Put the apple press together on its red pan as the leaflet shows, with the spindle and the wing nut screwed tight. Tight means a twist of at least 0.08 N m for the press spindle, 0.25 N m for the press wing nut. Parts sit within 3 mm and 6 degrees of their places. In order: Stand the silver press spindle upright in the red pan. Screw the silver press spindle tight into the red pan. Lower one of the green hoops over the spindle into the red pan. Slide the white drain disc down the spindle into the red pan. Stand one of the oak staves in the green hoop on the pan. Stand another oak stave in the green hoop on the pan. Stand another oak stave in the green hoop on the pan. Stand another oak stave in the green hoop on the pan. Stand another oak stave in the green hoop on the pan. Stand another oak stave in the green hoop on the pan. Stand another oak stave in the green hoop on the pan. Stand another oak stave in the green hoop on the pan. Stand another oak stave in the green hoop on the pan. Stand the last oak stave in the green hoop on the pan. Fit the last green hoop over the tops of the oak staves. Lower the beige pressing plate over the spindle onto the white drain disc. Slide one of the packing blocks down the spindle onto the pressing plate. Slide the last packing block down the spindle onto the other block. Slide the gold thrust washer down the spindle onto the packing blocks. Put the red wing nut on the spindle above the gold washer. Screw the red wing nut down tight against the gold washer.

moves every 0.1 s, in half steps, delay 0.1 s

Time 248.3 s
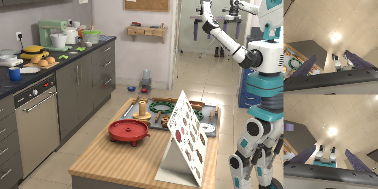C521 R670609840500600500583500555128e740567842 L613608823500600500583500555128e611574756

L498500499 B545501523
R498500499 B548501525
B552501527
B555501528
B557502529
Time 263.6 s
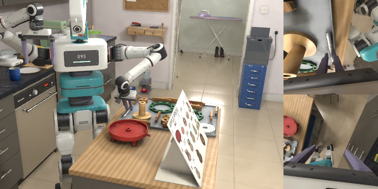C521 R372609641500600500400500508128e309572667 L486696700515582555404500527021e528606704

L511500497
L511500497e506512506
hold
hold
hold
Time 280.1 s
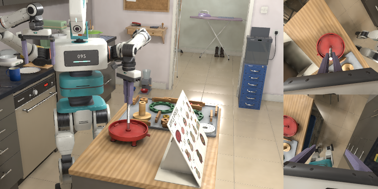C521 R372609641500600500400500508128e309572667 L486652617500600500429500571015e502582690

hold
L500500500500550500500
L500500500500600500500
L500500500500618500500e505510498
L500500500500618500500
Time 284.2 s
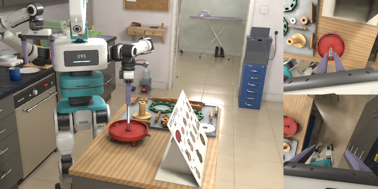C521 R372609641500600500400500508128e309572667 L486652617500600500526500403024e508593688

L500500500500382500500
L500500500500380500500e495486504
L500500500498380499500
L500498500498382499500
L499500502500382500500
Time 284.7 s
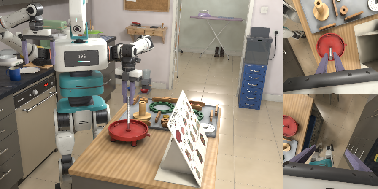C521 R372609641500600500400500508128e309572667 L486652617500600500598500481024e507590689

L500500500500382500500
L501500498500382500500
L500500500500382500500e492482502
L500500500500380500500
L500498500500380500500
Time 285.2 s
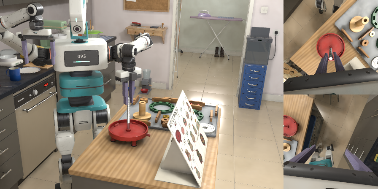C521 R372609641500600500400500508128e309572667 L486652617500600500569500573024e506588689

L500500500500382500500
L500500500501382498500
L500500500501382498500
L500500500500382500500
L500500500500390500476e488482505
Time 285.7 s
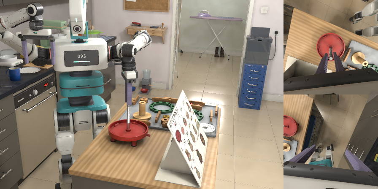C521 R372609641500600500400500508128e309572667 L486652617500600501465500594024e504584689

L500500500500430500500
hold
L500500500500496500500
hold
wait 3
L500500500500550500500
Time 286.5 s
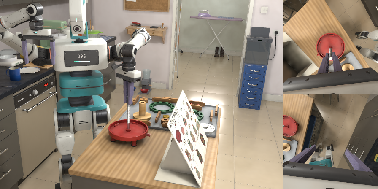C521 R372609641500600500400500508128e309572667 L486652617500600500429500570015e502582690

L500500500500600500500
L500500500500618500500
L500500500500618500500
L500500500500618500500
L500500500500618500500
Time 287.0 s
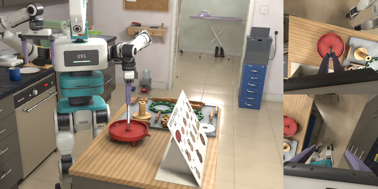C521 R372609641500600500400500508128e309572667 L486652617500600500502500600015e504585689

L500500500500620500500
L500500500502620501500e502510496
L500500500502618501500
L500500500500618500500
L500500500500618500500
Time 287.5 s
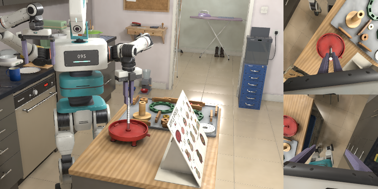C521 R372609641500600500400500508128e309572667 L486652617500600500591500541015e506588689

L500500500502618501500
L498500499502620501500
L498500499500620500500
L498500499500618500500e499504497
L498500499500618500500
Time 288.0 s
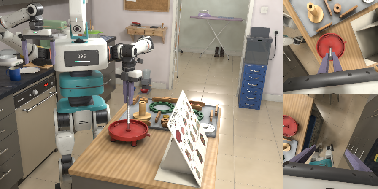C521 R372609641500600500400500508128e309572667 L486652617500600500577500436015e508592688

L498500499500620500500
L498500499500620500500
L498500499500618500500
L498500499500618500500
L498500499500618500500
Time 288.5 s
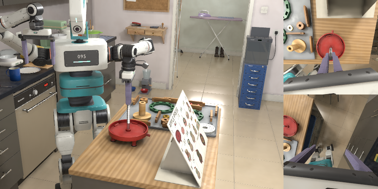C521 R372609641500600500400500508128e309572667 L486652617500600500476500403015e509595688

L500500500500620500500e499500497
L500500500500620500500
L497500501500610500514
L500500500500568500509
L500500500500526500500
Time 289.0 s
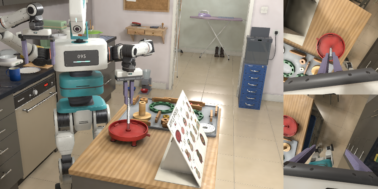C521 R372609641500600500400500508128e309572667 L486652617500600500403500476015e509596687

hold
hold
L500500500
hold
hold
L500500500500450500500
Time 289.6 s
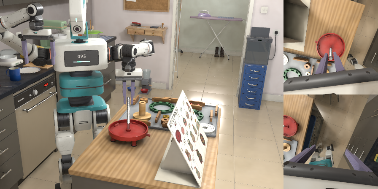C521 R372609641500600500400500508128e309572667 L486652617500600500401500488024e509597687

L500500500500400500500
L500500500500382500500
L500500500500382500500
L500500500500380500500
L500500500500380500500e496486503
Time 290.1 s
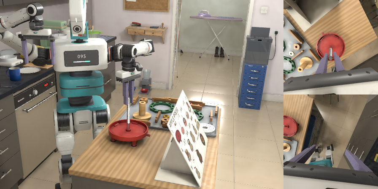C521 R372609641500600500400500508128e309572667 L486652617500600500450500413024e509595687

L500498500500382500500
L500498500500382500500
L500500500500382500500
L500500500500382500500
L500500500500380500500
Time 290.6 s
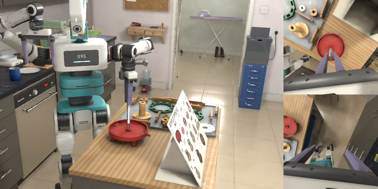C521 R372609641500600500400500508128e309572667 L486652617500600500556500417024e508593688

L500500500498380499500e497484505
L500500500498382499500
L500500500500382500500
L500500500500382500500
L500500500500382500500
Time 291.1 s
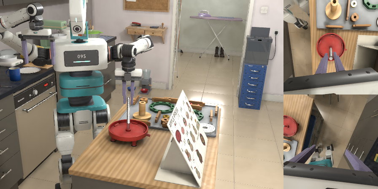C521 R372609641500600500400500508128e309572667 L486652617500600500600500503024e507590688

L499500502500382500500e492482502
L500500500500380500500
L500498500500380500500
L500500500500382500500
L500500500501382498500
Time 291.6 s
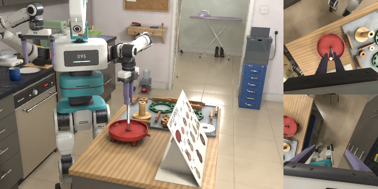C521 R372609641500600500400500508128e309572667 L486652617500600500540500591024e505586689

L500500500501382498500
L500500500500382500500
L500500500500390500476e488482505
L500500500500430500500
L500500500500474500500
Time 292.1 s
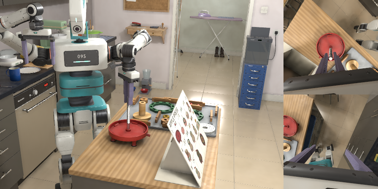C521 R372609641500600500400500508128e309572667 L486652617500600500438500578024e503583690

hold
hold
hold
L500500500500550500500
L500500500500600500500
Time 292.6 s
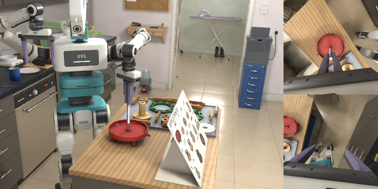C521 R372609641500600500400500508128e309572667 L486652617500600500432500574015e502582690

L500500500500618500500
L500500500500618500500
L500500500500618500500
L500500500500618500500
L500500500502620501500
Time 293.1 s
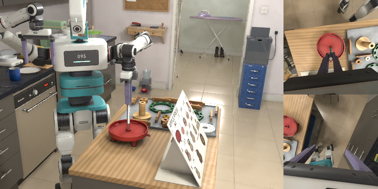C521 R372609641500600500400500508128e309572667 L486652617501600500535500594015e505586689

L500500500502620501500e504510497
L500500500502618501500
L500500500502618501500
L500500500502618501500
L500500500502618501500
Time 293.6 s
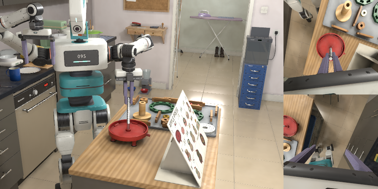C521 R372609641500600500400500508128e309572667 L486653617500600500600500509015e507589689

L498500499500620500500
L498500499500620500500e501506498
L498500499500618500500
L498500499500618500500
L498500499502620501500
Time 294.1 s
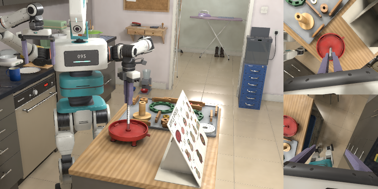C521 R372609641500600500400500508128e309572667 L486653617500600500552500415015e508592688

L498500499500620500500
L498500499500618500500
L498500499500618500500
L498500499500620500500e499502497
L498500499500620500500
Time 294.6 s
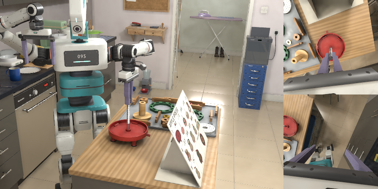C521 R372609641500600500400500508128e309572667 L486653617500600500446500416015e509596687

L499500502500618500500
L499500502500610500515
L500500500500570500509
hold
hold
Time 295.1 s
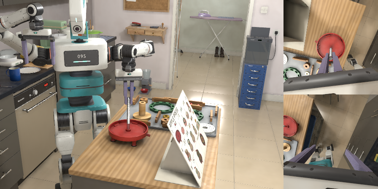C521 R372609641500600500400500508128e309572667 L486653617500600500401500487015e509597687

hold
hold
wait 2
L500500500500452500500
L500500500500402500500
L500500500500382500500
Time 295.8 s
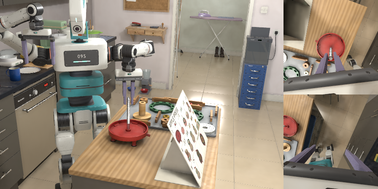C521 R372609641500600500400500508128e309572667 L486653617500600500404500473024e509597687

L500500500500380500500e495486502
L498500499500382500500
L500498500500382500500
L500500500500380500500
L500500500500380500500
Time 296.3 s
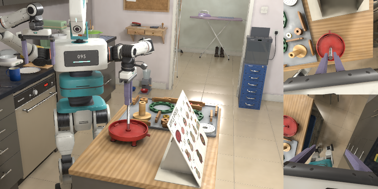C521 R372609641500600500400500508128e309572667 L486653617501600500481500402024e508594688

L500500500500382500500
L500500500500382500500e499488506
L500500500498382499500
L500500500498382499500
L500500500500382500500
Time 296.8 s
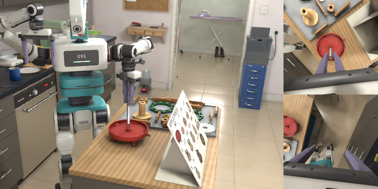C521 R372609641500600500400500508128e309572667 L486653616500600500580500440024e507592688

L500500500500380500500e494484503
L500500500500380500500
L499500502500382500500
L500500500500382500500
L500500500498382499500
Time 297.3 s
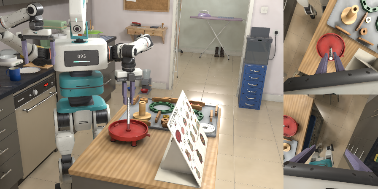C521 R372609641500600500400500508128e309572667 L486653617500600501589500546024e506589689

L500500500499382497500
L500498500500382500500
L500500500500380500500e487482502
L502500501500380500500
L500498500500382500500
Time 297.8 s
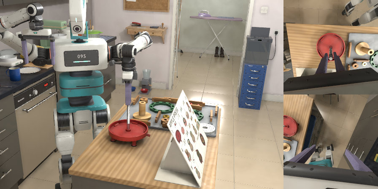C521 R372610641500600500400500508128e309572667 L486653617500600500486500599024e504584690

L498500499500390500476
L500500500500430500500
hold
hold
L500500500500500500500
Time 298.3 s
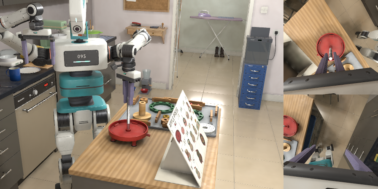C521 R372609641500600500400500508128e309572667 L486653617500600500429500571016e503583690

hold
L500500500500508500500
L500500500500548500500
L500500500500590500500
L500500500500608500500
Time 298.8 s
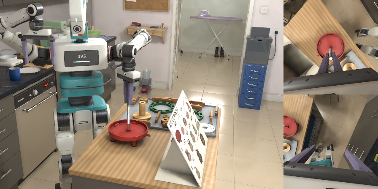C521 R372609641500600500400500508128e309572667 L486653617500600500441500581015e503583690

L500500500500612500500
L500500500500612500500
L500500500500612500500e504508497
L500500500500612500500
L500500500500612500500
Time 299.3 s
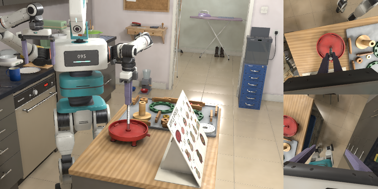C521 R372609641500600500400500508128e309572667 L486653617500600500539500592015e505587689

L500500500502612501500
L500500500502612501500
L500500500500612500500
L500500500500606500500
L498500499500566500500
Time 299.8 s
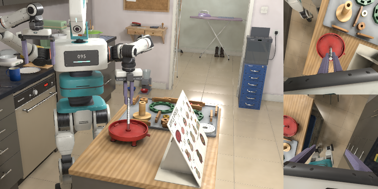C521 R372609641500600500400500508128e309572667 L486653617500600500599500511015e507590689

L498500499500524500500
hold
hold
L500500500500538500500e498496499
L500500500500580500500
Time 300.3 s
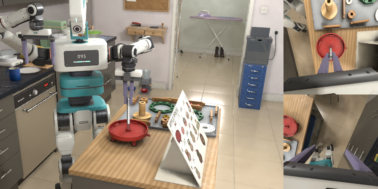C521 R372609641500600500400500508128e309572667 L486653617500600500598500481015e508591688

L498500499500594500500
L498500499500596500500
L498500499500596500500
L498500499500596500500
L498500499500596500500
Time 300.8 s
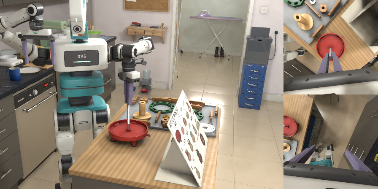C521 R372609641500600500400500508128e309572667 L486653617500600500552500415015e508593688

L498500499500596500500
L498500499500596500500e499502497
L498500499500596500500
L498500499500596500500
L500500500500592500500
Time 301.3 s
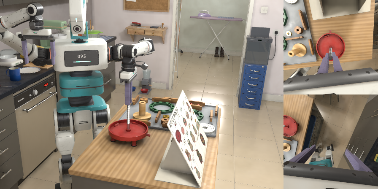C521 R372609641500600500400500508128e309572667 L486653617500600500465500406015e509595688

L501500498500570500500
L500500500500470500500
hold
hold
hold
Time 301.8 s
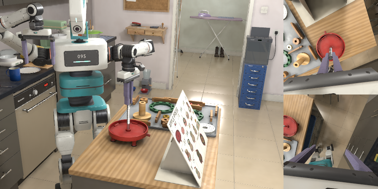C521 R372609641500600500400500508128e309572667 L486653617500600500446500416015e509596687

hold
L500500500500540500500
L500500500500582500500
L500500500500600500500
L500500500500594500500
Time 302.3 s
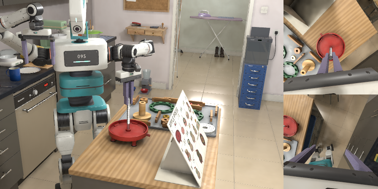C521 R372609641500600500400500508128e309572667 L486653617500600500418500443015e509597687

L498500499500558500500
L498500499500522500500
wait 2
L498500499500500500515
L498500499500500500513
hold
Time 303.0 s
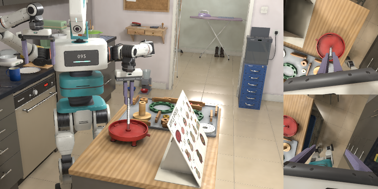C521 R372609641500600500400500508128e309572667 L486653617500600500403500475015e509598687

hold
hold
hold
L502498501
L502478501
L503456504
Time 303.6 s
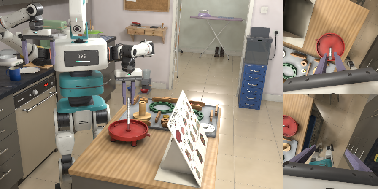C521 R372609641500600500400500508128e309572667 L486652617500600500403500475028e509597687

L511438517499490502500e505466516
L525434534499478506500
L544446558497464510500
L559464580498452512500
L566478588500448513500
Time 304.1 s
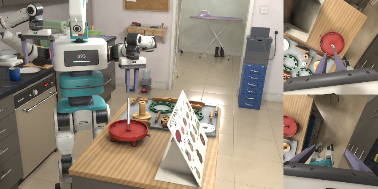C521 R372610641500600500400500508128e309572667 L491638624496600498408496460028e515591694

L564488589500446516507
L564500589502446517500
L565508590505446516500
L565518590507446517500e547532602
L564526589507446517500e539538605
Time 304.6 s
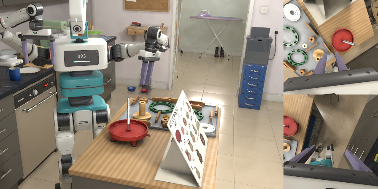C521 R372609641500600500400500508128e309572667 L509636648485599493441485421035e535597721

L565538587508448518500e531548603
L563550586510450519500
L560564582511452517500
L557572576509454516500
L553580571510458515500
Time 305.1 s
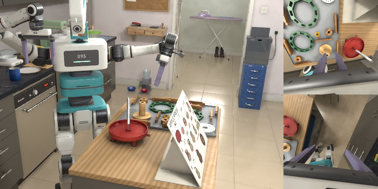C521 R372609641500600500400500508128e309572667 L526648672472595489488485402035e542610750

L548588567510462515500
L545596560511466513500
L541598554509470512500
L535596548508474511500
L530588541507478508500
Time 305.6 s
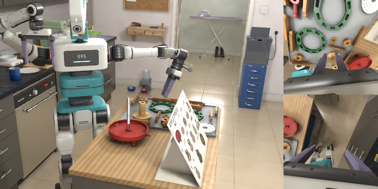C521 R372609641500600500400500508128e309572667 L538672689464592486524494403035e539621770

L522568530506482506500e491512520
L515546519503488504500e493514512
L509524509502494501500e498508504
Le499500502
hold
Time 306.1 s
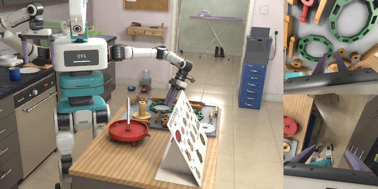C521 R372609641500600500400500508128e309572667 L544688697460590484538500407035e537623775

hold
hold
L500512500
L500526500
L501532498
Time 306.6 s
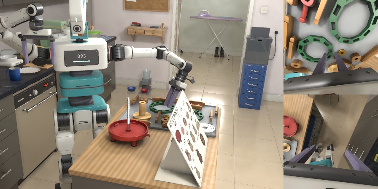C521 R372609641500600500400500508128e309572667 L544691697461591484538501407035e537623775

L503532499
L502530501
L502526501498500499465
L503514499
L500506500
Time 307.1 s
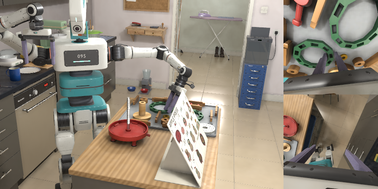C521 R372609641500600500400500508128e309572667 L544698697461591484538500407035e538623774

hold
hold
hold
hold
hold
